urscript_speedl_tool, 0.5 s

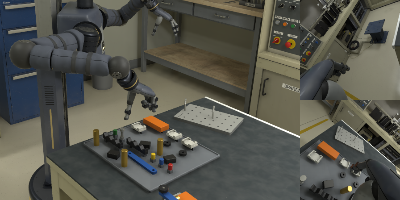R -17 630 1309, 0 100 0, 75 0 66, 96, tips 15 -12 123, 23 106 124, 6 106 125, -11 40 68, -22 39 62. L 93 546 2090, 0 100 0, -100 0 -3, 96, tips 15 12 123, 21 -106 124, 4 -106 125, -12 -107 122, -28 -104 102. Base. Camera 802, 1 41 91, 100 -3 0

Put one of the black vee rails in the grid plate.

speedl(in_tool([0.000, 0.000, 0.095, 0.01, 0.01, -0.02]), a=5) # right
rq_move(90) # right
set_thumb([0.001, 0.041, 0.003]) # right
set_index([0.001, -0.050, 0.003]) # right
set_middle([0.000, -0.044, 0.000]) # right
set_ring([0.002, 0.000, -0.004]) # right
set_little([0.002, 0.003, -0.006]) # right
speedl(in_tool([0.000, 0.000, 0.000, 0.00, 0.00, 0.00]), a=5) # left
rq_move(0) # left
set_thumb([0.000, 0.000, 0.000]) # left
set_index([0.000, 0.000, 0.000]) # left
set_middle([0.000, 0.000, 0.000]) # left
set_ring([0.000, 0.000, 0.000]) # left
set_little([0.000, 0.000, 0.000]) # left
set_base([0.000, 0.000, 0.000])
